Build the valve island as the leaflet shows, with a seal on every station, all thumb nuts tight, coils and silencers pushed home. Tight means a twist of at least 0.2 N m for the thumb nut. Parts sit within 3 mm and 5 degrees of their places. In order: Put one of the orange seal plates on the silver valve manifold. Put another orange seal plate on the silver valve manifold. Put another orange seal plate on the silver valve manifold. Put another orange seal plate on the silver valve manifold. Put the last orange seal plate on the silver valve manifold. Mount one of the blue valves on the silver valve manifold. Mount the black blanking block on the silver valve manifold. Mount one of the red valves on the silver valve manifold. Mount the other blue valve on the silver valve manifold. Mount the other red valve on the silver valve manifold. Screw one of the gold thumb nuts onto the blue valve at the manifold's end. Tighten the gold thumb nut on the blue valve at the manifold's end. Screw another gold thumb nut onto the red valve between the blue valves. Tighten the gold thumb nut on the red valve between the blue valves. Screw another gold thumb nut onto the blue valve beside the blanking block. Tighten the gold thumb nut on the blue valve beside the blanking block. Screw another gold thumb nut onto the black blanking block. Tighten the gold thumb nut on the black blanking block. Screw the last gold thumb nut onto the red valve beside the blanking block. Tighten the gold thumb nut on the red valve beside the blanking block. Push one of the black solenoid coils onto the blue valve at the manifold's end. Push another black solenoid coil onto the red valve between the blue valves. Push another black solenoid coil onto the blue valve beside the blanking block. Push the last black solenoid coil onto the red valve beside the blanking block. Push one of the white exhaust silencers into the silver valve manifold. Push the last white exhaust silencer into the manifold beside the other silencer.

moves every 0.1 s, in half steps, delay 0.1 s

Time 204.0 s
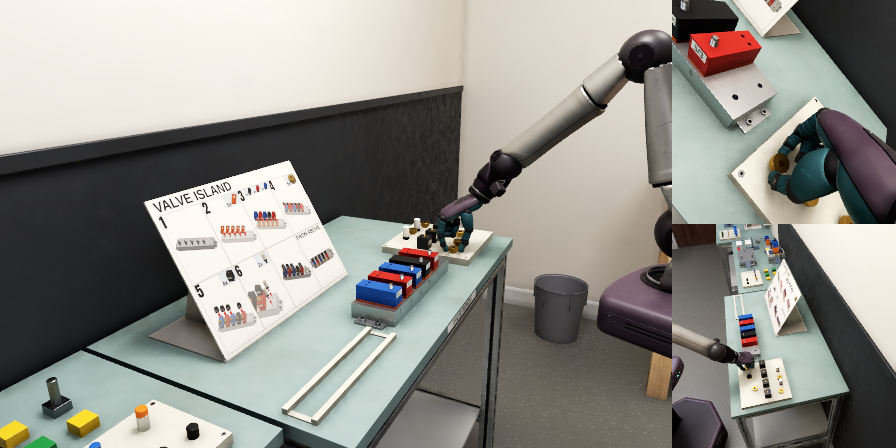C517 R569609553500600500401500517009t515530624i515565625m506544573r490540564l479539558e649499510

Rm500500497r500500497
Rm500500497l500500498
R502498500m500500497r500500497l500500498
hold
R502496502m500500497r500501497l500501498
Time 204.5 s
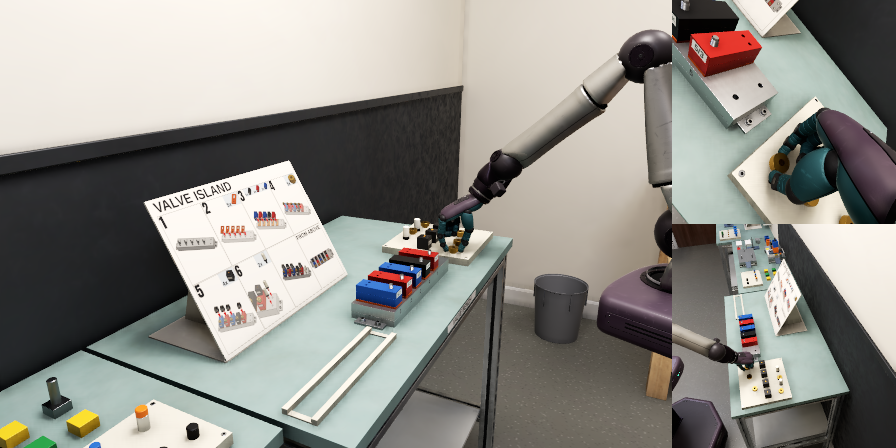C517 R570609553500600500401500517009t515531624i516565625m506544568r490540560l479539555e649499510

hold
Rm500500497l500501498
Rr499501498
hold
Rm500501499r499501499l500501499
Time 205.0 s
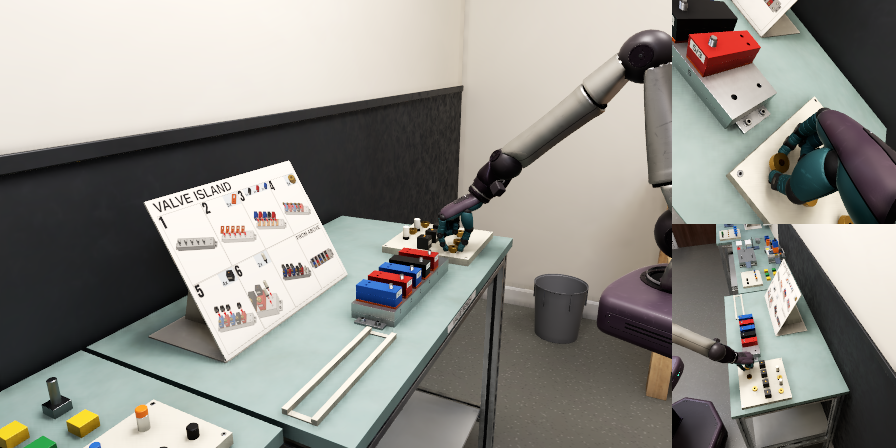C517 R569609553500600500401500517009t515531624i516565625m506544564r490541557l479541552e649499510

hold
R502494498
R502486498r500502499
R501464496
R496442491
R484422470500496500500
R470414447500494500500
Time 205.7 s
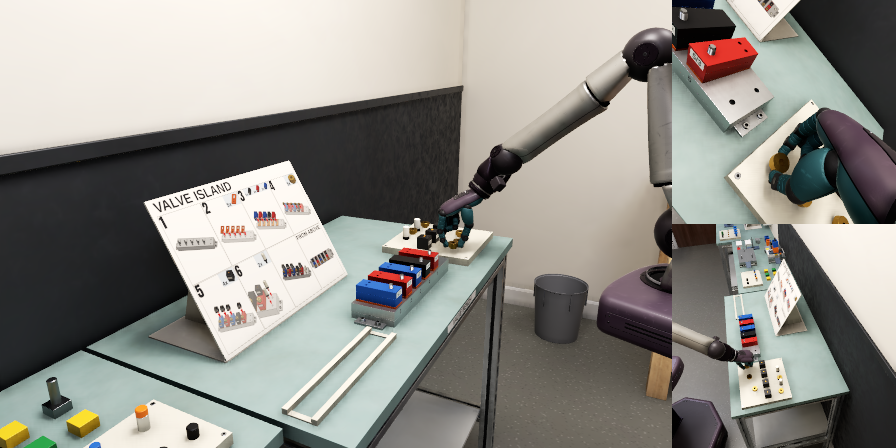C517 R569603552500600500401500517009t515531624i516565625m506545563r490543556l478542551e651498506

R452426415500490500500
R438444394500486500500
R429468377500484500500
R426484371500482500500
R425492366500484500500
